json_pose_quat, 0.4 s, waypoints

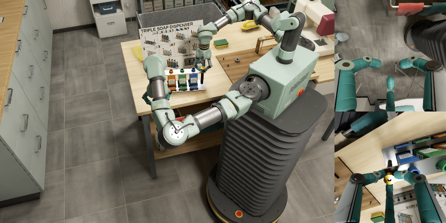R 506 -46 134, 0 0 -100, 100 10 0, 25, tips 0 -21 145, 15 9 145, -21 10 146. L 321 460 314, 0 0 -100, 0 -100 0, 44, tips 0 30 132, 26 -15 133, -26 -15 133. Base. Camera -363 997 1231, 51 -44 -74, -68 -73 -4
{"right": {"position": [0.506, -0.046, 0.134], "rotation": [0.000, 0.672, 0.740, 0.003], "gripper": 0.025, "thumb": [0.000, -0.021, 0.145], "index": [0.015, 0.009, 0.145], "middle": [-0.021, 0.010, 0.146]}, "left": {"position": [0.321, 0.460, 0.314], "rotation": [0.002, 1.000, -0.002, 0.000], "gripper": 0.044, "thumb": [0.000, 0.030, 0.132], "index": [0.026, -0.015, 0.133], "middle": [-0.026, -0.015, 0.133]}, "base": [0.000, 0.000, 0.000]}

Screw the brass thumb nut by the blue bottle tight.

{"right": {"position": [0.504, -0.048, 0.134], "rotation": [0.001, 0.679, 0.734, 0.001], "gripper": 0.024, "thumb": [0.000, -0.016, 0.146], "index": [0.019, 0.010, 0.147], "middle": [-0.020, 0.012, 0.147]}, "left": {"position": [0.321, 0.459, 0.315], "rotation": [0.002, 1.000, -0.003, 0.001]}}
